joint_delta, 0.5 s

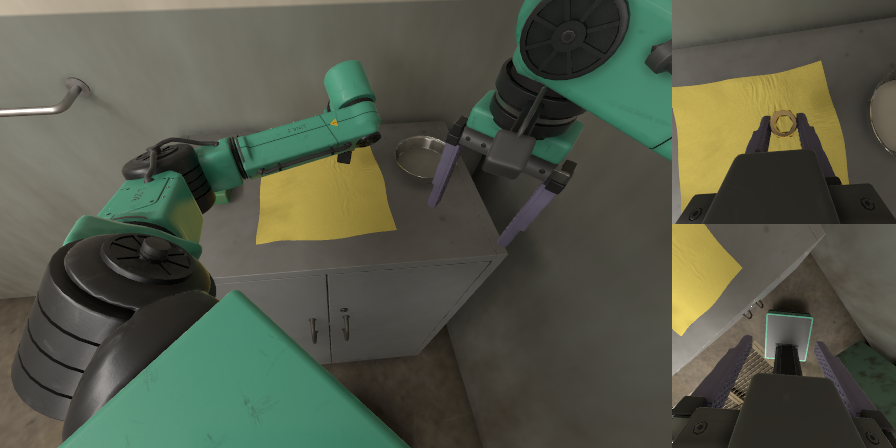R joints 103 9 -76 99 106 -104 93, 385 69 255, 0 0 -100, 0 -100 0, 80. L joints 41 57 -45 98 40 -86 73, 551 396 78, 35 32 -88, 68 -74 0, 31. Torso joints 825. Camera 110 50 547, 45 38 -81, 64 -77 0

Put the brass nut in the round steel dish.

R500500500501500500501500 L611371452392506525322490
